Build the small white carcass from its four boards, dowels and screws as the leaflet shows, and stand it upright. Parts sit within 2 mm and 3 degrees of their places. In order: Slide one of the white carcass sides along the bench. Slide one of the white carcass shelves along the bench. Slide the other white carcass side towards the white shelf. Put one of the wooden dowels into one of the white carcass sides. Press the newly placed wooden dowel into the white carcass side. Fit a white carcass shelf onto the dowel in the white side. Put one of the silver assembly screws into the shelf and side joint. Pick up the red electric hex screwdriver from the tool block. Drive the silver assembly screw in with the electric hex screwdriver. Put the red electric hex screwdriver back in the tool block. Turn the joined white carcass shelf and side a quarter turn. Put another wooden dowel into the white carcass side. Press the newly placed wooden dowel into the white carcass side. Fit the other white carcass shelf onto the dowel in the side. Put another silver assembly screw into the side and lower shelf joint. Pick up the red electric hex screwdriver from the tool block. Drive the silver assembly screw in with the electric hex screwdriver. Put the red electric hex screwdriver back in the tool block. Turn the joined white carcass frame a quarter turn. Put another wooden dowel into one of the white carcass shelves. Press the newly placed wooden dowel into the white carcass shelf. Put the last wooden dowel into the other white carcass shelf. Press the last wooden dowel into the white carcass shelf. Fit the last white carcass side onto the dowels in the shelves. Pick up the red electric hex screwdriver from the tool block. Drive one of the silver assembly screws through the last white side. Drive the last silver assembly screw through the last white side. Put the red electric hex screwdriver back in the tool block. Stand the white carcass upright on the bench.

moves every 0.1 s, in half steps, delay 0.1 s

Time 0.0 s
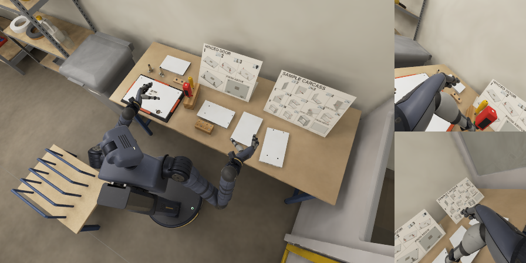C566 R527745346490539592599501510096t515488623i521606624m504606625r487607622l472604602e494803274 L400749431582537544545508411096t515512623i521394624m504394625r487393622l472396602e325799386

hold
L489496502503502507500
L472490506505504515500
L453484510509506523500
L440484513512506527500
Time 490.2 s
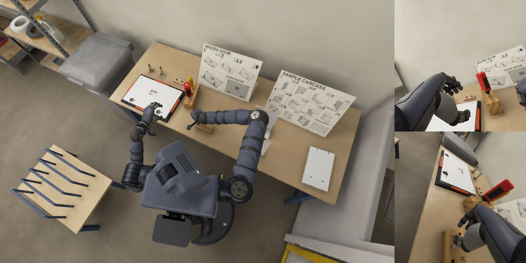C566 R461798399500600500444500583009t515529624i515564625m506543575r490540566l479539559e542712354 L409760401539574555492563422050t515486624i521421625m504421626r487421622l472419609e373792297

hold
hold
hold
R502512500
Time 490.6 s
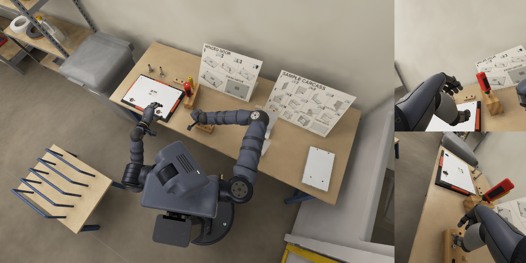C566 R461798399500600500444500583009t515529624i515564625m506543575r490540566l479539559e542713354 L409760401539574555492563422050t515486624i521421625m504421626r487421622l472419609e373792297

R504524501
R504524501
R502518500
R500512500
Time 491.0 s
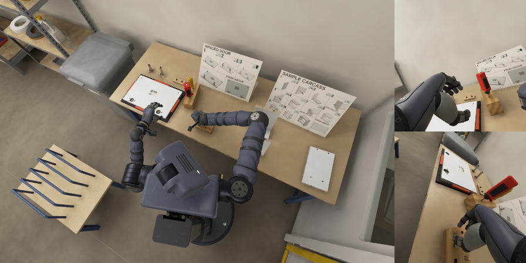C566 R461802399500600500444500583009t515529624i515564625m506543575r490540566l479539559e542716354 L409760401539574555492563422050t515486624i521421625m504421626r487421622l472419609e373792297

R500510498
R500510498
R500510500
hold
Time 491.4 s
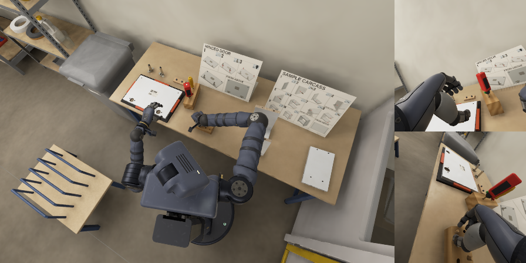C566 R461804399500600500444500583009t515529624i515564625m506543575r490540566l479539559e542718354 L409760401539574555492563422050t515486624i521421625m504421626r487421622l472419609e373792297

hold
hold
Rt500504500i500496500
hold
Rt500504500i500496500
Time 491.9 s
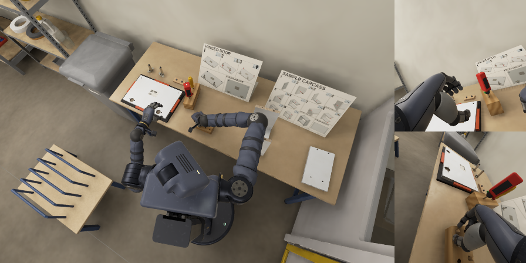C566 R461805399500600500444500583007t515531624i515562625m506543575r490540566l479539559e542718354 L409760400539574555492563422050t515486624i521421625m504421626r487421622l472419609e373792297

Rt500504500i500496500
Rt500504500i501496500
Rt500504500i501495500
Rt500504500i501494500
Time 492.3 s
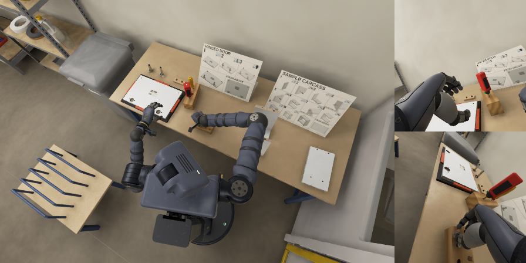C566 R461805399500600500444500583001t515536624i516559626m506543575r490540566l479539559e542718354 L409760401539574555492563422050t515486624i521421625m504421626r487421622l472419609e373792297

Rt500504500i501494500
Rt500499500
Rt501504498i501493497m500500499r500500499
Rt501509497i501490496m500500497r500500497l500500498
